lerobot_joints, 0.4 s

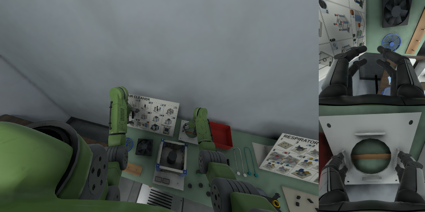R joints -9 23 10 52 148 103 66, 566 -125 39, 0 0 -100, -1 100 0, 123, tips 18 -72 147, 18 67 147, -18 67 148, -18 -71 146. L joints 21 -22 71 62 123 143 106, 443 339 210, 0 0 -100, -100 -7 0, 23, tips 19 20 147, 18 -20 146, -18 -20 146, -18 20 146. Torso joints 843. Base. Head 16 52. Camera 107 21 883, 59 17 -79, 27 -96 0
{"right_j1.pos": -8.6, "right_j2.pos": 23.2, "right_j3.pos": 9.9, "right_j4.pos": 52.2, "right_j5.pos": 147.7, "right_j6.pos": 103.0, "right_j7.pos": 65.9, "right_grip.pos": 97, "right_thumb_x.pos": 18.4, "right_thumb_y.pos": -71.7, "right_thumb_z.pos": 146.6, "right_index_x.pos": 18.4, "right_index_y.pos": 67.1, "right_index_z.pos": 147.5, "right_middle_x.pos": -18.4, "right_middle_y.pos": 67.4, "right_middle_z.pos": 147.5, "right_ring_x.pos": -18.4, "right_ring_y.pos": -71.0, "right_ring_z.pos": 146.2, "left_j1.pos": 21.4, "left_j2.pos": -21.7, "left_j3.pos": 70.5, "left_j4.pos": 61.9, "left_j5.pos": 123.4, "left_j6.pos": 143.5, "left_j7.pos": 105.8, "left_grip.pos": 18, "left_thumb_x.pos": 18.6, "left_thumb_y.pos": 19.6, "left_thumb_z.pos": 146.8, "left_index_x.pos": 18.4, "left_index_y.pos": -19.6, "left_index_z.pos": 146.4, "left_middle_x.pos": -18.4, "left_middle_y.pos": -19.8, "left_middle_z.pos": 146.4, "left_ring_x.pos": -18.4, "left_ring_y.pos": 19.6, "left_ring_z.pos": 146.3, "t1.pos": 842.6, "forward.pos": 0.0, "left.pos": 0.0, "turn_left.pos": 0.0, "pan.pos": 15.9, "tilt.pos": 51.6}

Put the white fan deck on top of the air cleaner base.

{"right_j1.pos": -8.6, "right_j2.pos": 20.2, "right_j3.pos": 14.7, "right_j4.pos": 56.4, "right_j5.pos": 143.6, "right_j6.pos": 111.5, "right_j7.pos": 61.8, "right_grip.pos": 86, "right_thumb_x.pos": 18.4, "right_thumb_y.pos": -45.8, "right_thumb_z.pos": 151.1, "right_index_x.pos": 18.4, "right_index_y.pos": 19.0, "right_index_z.pos": 148.6, "right_middle_x.pos": -18.4, "right_middle_y.pos": 18.9, "right_middle_z.pos": 148.8, "right_ring_x.pos": -18.4, "right_ring_y.pos": -18.0, "right_ring_z.pos": 148.6, "left_j1.pos": 21.4, "left_j2.pos": -21.7, "left_j3.pos": 70.5, "left_j4.pos": 61.9, "left_j5.pos": 123.4, "left_j6.pos": 143.5, "left_j7.pos": 105.9, "left_grip.pos": 18, "left_thumb_x.pos": 18.6, "left_thumb_y.pos": 19.7, "left_thumb_z.pos": 146.0, "left_index_x.pos": 18.4, "left_index_y.pos": -19.7, "left_index_z.pos": 146.0, "left_middle_x.pos": -18.4, "left_middle_y.pos": -19.9, "left_middle_z.pos": 146.4, "left_ring_x.pos": -18.4, "left_ring_y.pos": 19.7, "left_ring_z.pos": 146.1, "t1.pos": 842.7, "forward.pos": 0.1, "left.pos": 0.1, "turn_left.pos": 0.0, "pan.pos": 15.7, "tilt.pos": 51.6}
